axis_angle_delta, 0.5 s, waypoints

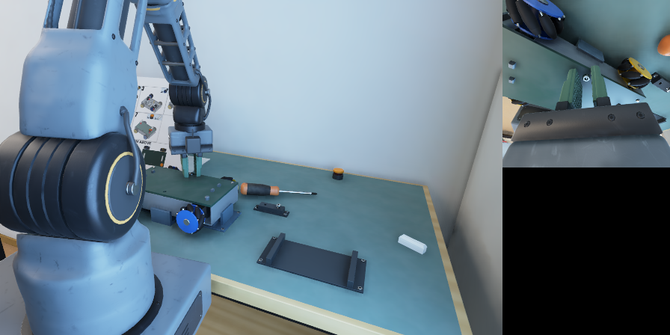R 459 59 83, 1 1 -100, 56 -83 0, 18. Base. Camera -190 -256 362, 91 23 -35, 26 -97 3

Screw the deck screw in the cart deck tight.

position: 0.1 0.0 0.0; gripper: 1.0
base: 0.1 0.0 0.0
